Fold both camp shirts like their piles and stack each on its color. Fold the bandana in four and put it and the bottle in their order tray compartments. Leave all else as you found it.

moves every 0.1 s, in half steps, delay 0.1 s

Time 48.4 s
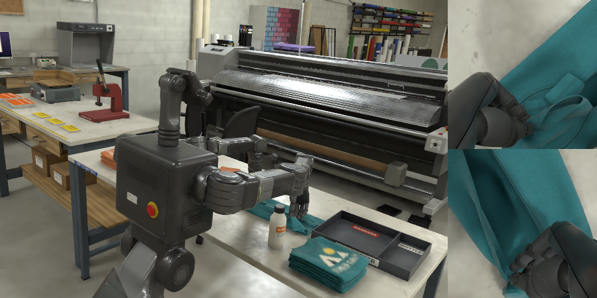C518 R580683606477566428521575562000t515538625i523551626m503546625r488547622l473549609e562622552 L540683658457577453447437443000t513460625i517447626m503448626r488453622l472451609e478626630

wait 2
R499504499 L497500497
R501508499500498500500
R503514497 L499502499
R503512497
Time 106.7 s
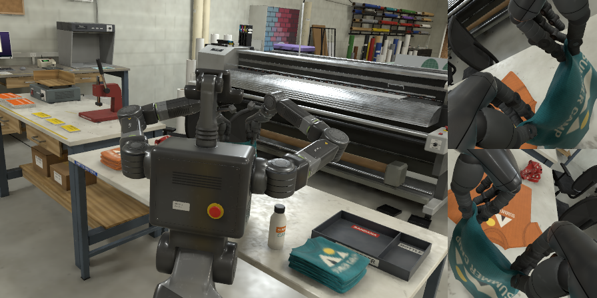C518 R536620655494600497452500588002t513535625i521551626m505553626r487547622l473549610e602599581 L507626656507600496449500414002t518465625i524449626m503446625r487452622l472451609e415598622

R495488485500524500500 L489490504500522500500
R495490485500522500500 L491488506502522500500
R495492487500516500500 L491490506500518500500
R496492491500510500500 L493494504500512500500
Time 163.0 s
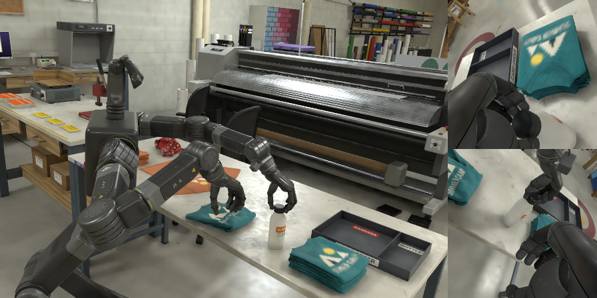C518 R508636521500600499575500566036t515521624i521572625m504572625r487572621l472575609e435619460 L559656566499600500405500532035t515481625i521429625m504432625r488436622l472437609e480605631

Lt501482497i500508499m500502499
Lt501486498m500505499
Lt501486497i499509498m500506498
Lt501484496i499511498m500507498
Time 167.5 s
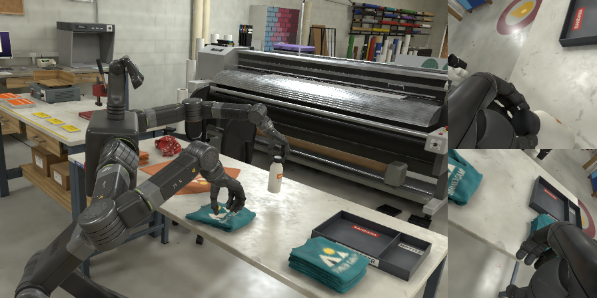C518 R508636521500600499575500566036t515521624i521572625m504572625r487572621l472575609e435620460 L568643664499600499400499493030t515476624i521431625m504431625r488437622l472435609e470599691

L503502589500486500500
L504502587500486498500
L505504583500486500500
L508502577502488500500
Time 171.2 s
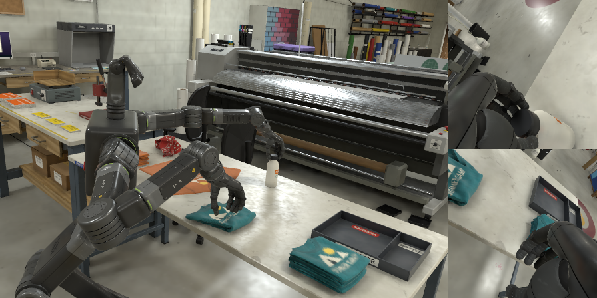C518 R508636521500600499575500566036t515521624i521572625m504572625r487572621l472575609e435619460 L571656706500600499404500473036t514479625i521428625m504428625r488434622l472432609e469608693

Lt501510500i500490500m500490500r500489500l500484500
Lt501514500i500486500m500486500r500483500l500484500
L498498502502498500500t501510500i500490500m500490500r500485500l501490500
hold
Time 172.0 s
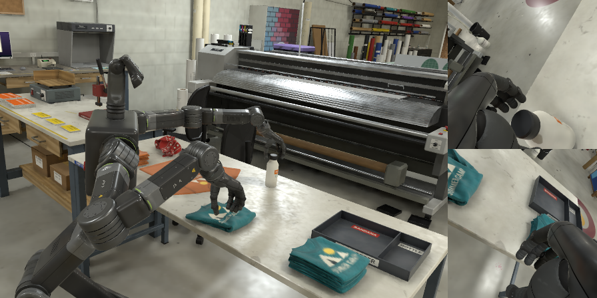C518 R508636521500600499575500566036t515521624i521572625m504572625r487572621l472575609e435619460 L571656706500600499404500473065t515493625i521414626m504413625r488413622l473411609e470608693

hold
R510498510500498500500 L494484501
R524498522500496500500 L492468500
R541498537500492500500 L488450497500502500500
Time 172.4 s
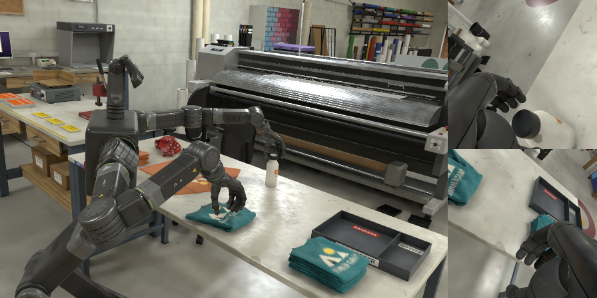C518 R510636523500600499574500567036t515521624i521572625m504572625r487572621l472575609e437617460 L570653706500600499404500473065t515493625i521413626m504413625r488413622l473412609e469607694

R551498550500490500500 L483446492500506500500
R555500557500484500500 L475450484500516500500
R553502558500480500500 L466462476500528500500
R547504557500478500500 L456470468500536500500
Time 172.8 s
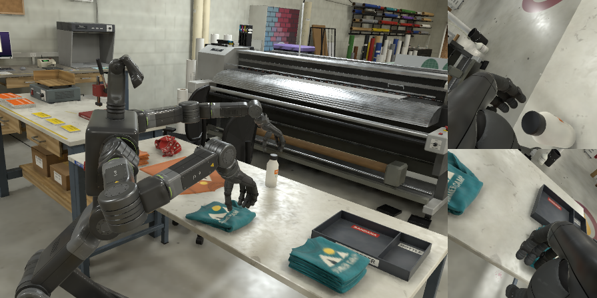C518 R521636532500600499567501574036t515521624i521572625m504572625r487572621l472575609e449605462 L567644703500600500402500482065t515493625i521413626m504413625r488413622l473412609e465603700

R539506555500478498500 L447474460500536500500
R535510557500478498500 L437480452498536502500e450494551
R533512556500478498500 L430484446498536502500
R535514557500476500500e559460537 L426488443500538502500
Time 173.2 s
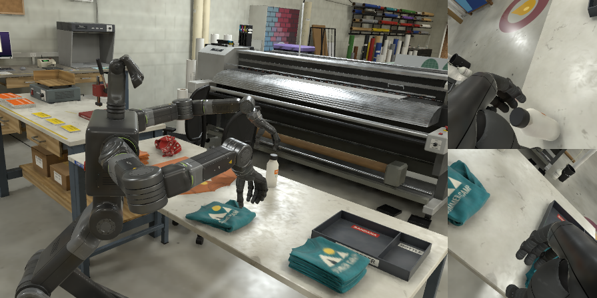C518 R528638543500600499556501583036t515521624i521572625m504572625r487572621l472575609e461597468 L556641694500600500400500506065t515493625i521413626m504413625r488413622l473412609e455602710

R535512557500476500500e559464541 L428492444500538500500
R533512556500476498500e558472543 L432496446498538502500
R531512556500478498500e554482542 L435502451498536502500
R531510558502476498500 L435500451498538502500
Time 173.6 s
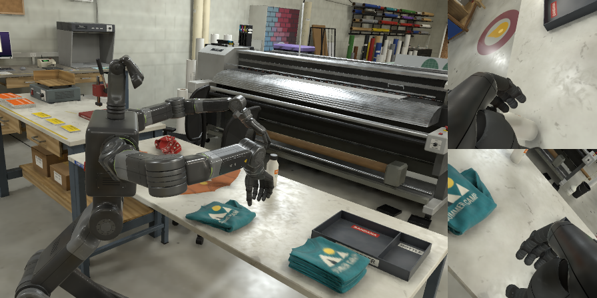C518 R535641554500600499542501591036t515521624i521572625m504572625r487572621l472575609e472591476 L543640684500600500405500530065t515493625i521413626m504413625r488413622l473412609e447603716

R530512560500476500500 L435506451500538502500
R528512561500476500500 L435508449500538502500
R525514563500476500500 L436514447498536502500
R521514564502476498500 L432520444498536500500
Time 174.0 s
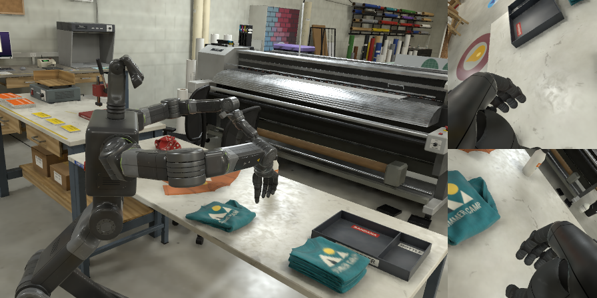C518 R541644566500600499527501596036t515521624i521572625m504572625r487572621l472575609e483590486 L531642674499600500415499553065t515493625i521413626m504413625r488413622l473412609e442606720

R517514565502476498500e547502557 L432522446498536500500e477512513
R515512563500478498500 L432524446500536500500e481510510
R514512560500478500500 L437526450500534502500e486510507
R510510547500482500500 L451524461500526502500
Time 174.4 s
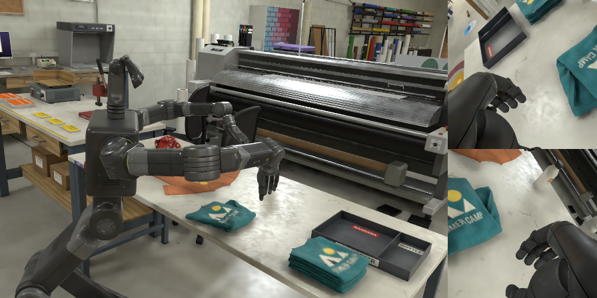C518 R544647578500600499512501599036t515521624i521572625m504572625r487572621l472575609e492590497 L519646664500600500430499571065t515493625i521413626m504413625r488413622l473412609e438609722

R507508534500488500500 L467520472500518502500
R502502517500494498500 L481510486
L491502494500504500500
hold
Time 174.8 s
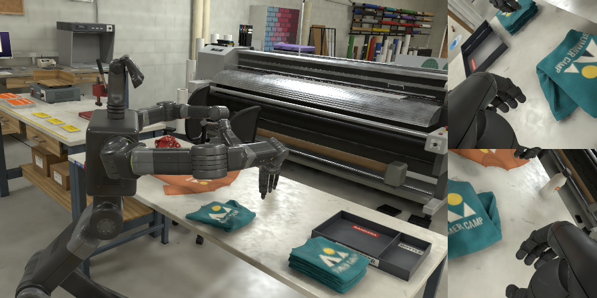C518 R545648583500600499506501600036t515521624i521572625m504572625r487572621l472575609e494592502 L515649660499600500436499577065t515493625i521413626m504413625r488413622l473412609e437610723

R498498500
hold
hold
hold
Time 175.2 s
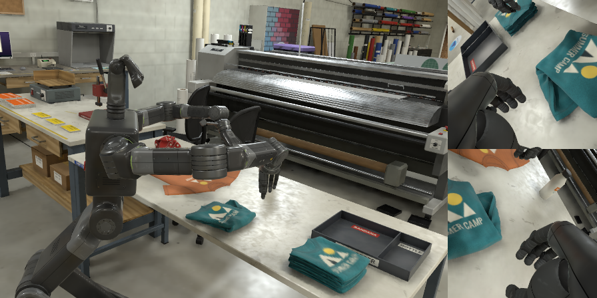C518 R545648583501600499506501600036t515521624i521572625m504572625r487572621l472575609e495592502 L515649661499600500436499577065t515493625i521413626m504413625r488413622l473412609e437610723

R498498498 L498498498
L499498496
hold
hold
hold
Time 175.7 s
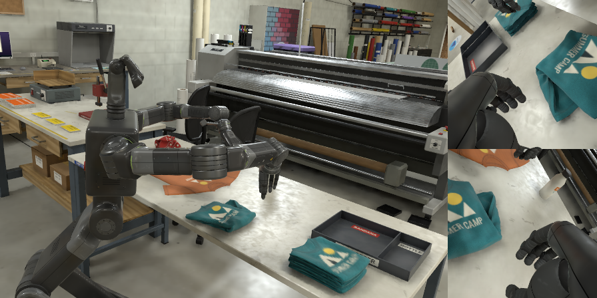C518 R545648583501600499506500600036t515521624i521572625m504572625r487572621l472575609e494592502 L515649660499600500436499577065t515493625i521413626m504413625r488413622l473412609e437610722

B500500501
B498496507
B494489519
B490481533
B487473547
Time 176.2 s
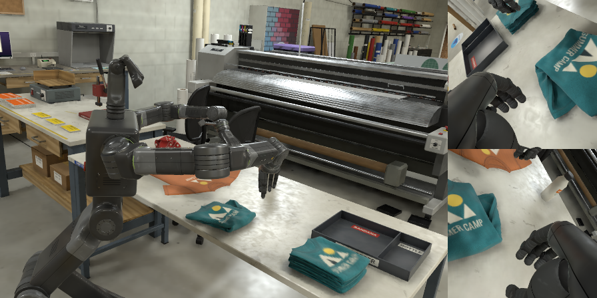C518 R545648587501600499501501600036t515521624i521572625m504572625r487572621l472575609e498592502 L510650662499600500432499574065t515493625i521413626m504413625r488413622l473412609e430610720

B484467557
B481461567
B480458573
B479455577
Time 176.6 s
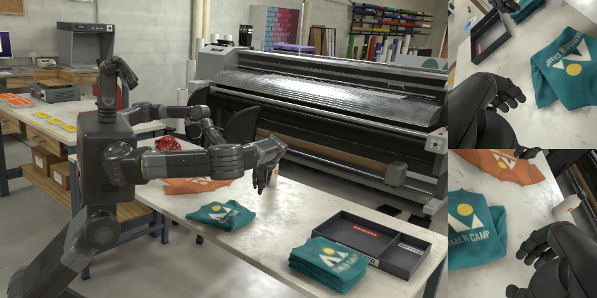C518 R540648594501600500482500598036t515521624i521572625m504572625r487572621l472575609e510592503 L492649662499600500420499560065t515493625i521413626m504413625r488413622l473412609e403610705

B479454578
B479455577
B481459572
B482462566
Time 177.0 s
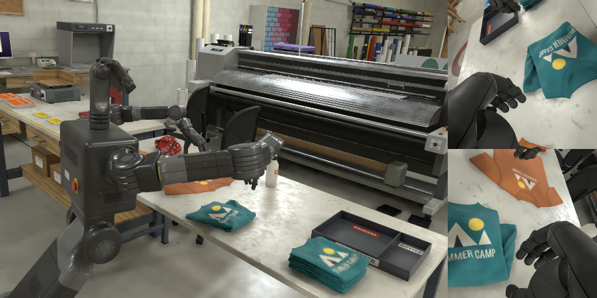C518 R533648604501600500461500592036t515521624i521572625m504572625r487572621l472575609e523592509 L472649659499600500409499541065t515493625i521413626m504413625r488413622l473412609e375610681

B485468555
B487475545
B491483531
R497498503 B495490517
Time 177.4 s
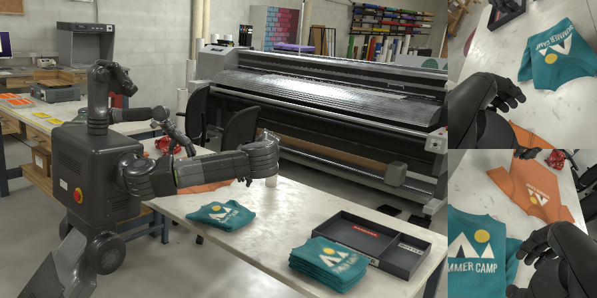C518 R528648608501600500449500586036t515521624i521572625m504572625r487572621l472575609e531592513 L460649655499600500404499528065t515493625i521413626m504413625r488413622l473412609e361610664

hold
hold
hold
hold
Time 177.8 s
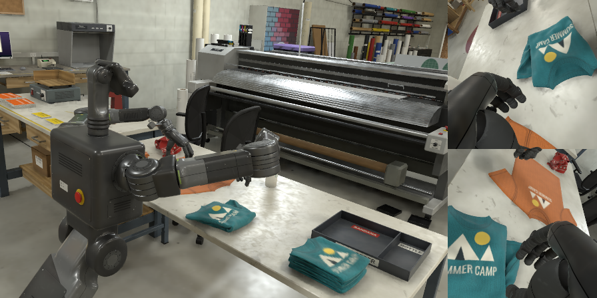C518 R528648609501600500448501586036t515521624i521572625m504572625r487572621l472575609e532592513 L459650656499600499404499527065t515493625i521413626m504413625r488413622l473412609e360610663

hold
hold
hold
hold
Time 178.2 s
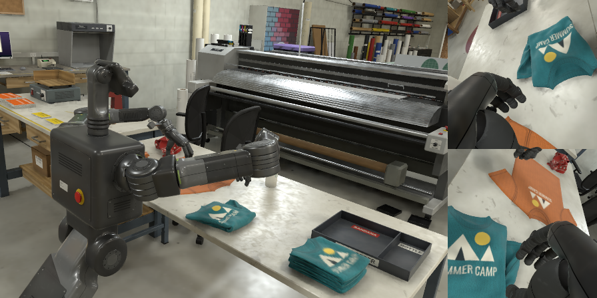C518 R528648609501600500448500586036t515521624i521572625m504572625r487572621l472575609e532592513 L459649655499600499404499527065t515493625i521413626m504413625r488413622l473412609e360610663

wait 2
R490500507500498500500t500502500i500499500m500499500r500499500l500499500 L503498486500502500500t500498500i500502500m500503500r500502500l499500500
R480502516500496500500t500505500i500498500m500498500 L511500471500504500500t500492500i500508500m500508500r500508500l500506500
R467506532500492500500t500501500i500499500m500499500 L521504450500508500500t500489500i500511500m500512500r500511500l500509500
R461510540500488500500t500506499i500498500m500498500 L529510437500510500500t500489500i500512500m500511500r500511500l500508499
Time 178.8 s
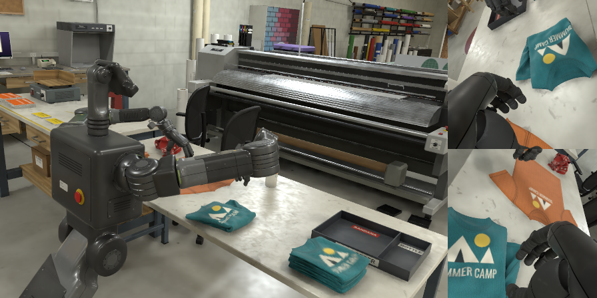C518 R525649611501600500447501585032t515524624i521571625m504571625r487571621l472574609e531592517 L460650652499600500404499529055t515489625i521419626m504419625r488418622l473416610e362610663

R456516547500486500500t500498500i500500501m500501500 L533516424500512500500t500492500i500505500m500505500r500505499l500507499
R455520548500486500500i500501500m500501500e489508558 L535520420500514500500t500497500i500504500m500503500r500503499l500503500
R453526547500486500500i500501500m500501500e487510559 L535526423500514500500t500501500m500501500l500503500
R455528543501486499500e486514555 L530528430500514497500t500495499i500505499m500503499e547510500
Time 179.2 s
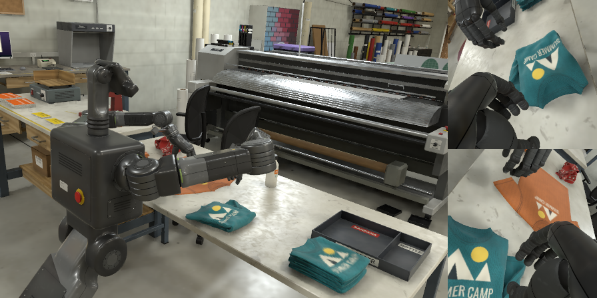C518 R517652620501600499439501580033t515523624i521571625m504571625r487571621l472574609e529594527 L467653638498600500407499537038t515480625i521427626m504427625r488426621l473424609e371612664

R457534538501486499500e489524552 L527534436499514499500t500498500i500500499m500501500l500501500e544514497
R459532539501486499500e486524549 L526534437499514499500i500499500
R462538536500484500500e483528552 L523540440500514500500
R465546533500484500500e483534549 L520546445500514500500
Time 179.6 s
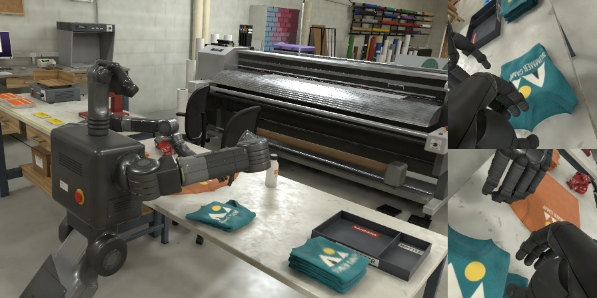C518 R509659628501600500432501574033t515523624i521571625m504571625r487571621l472574609e527598537 L473660626499600499411499545035t515478625i521428625m504428625r488427621l473425609e380615663

R468548530501486501500e483536546 L518544452501514499500
R471546528501486501500 L518546458499512499500
R472546523501488499500 L517546462501510499500
R474548519501490499500 L512550466500508500500
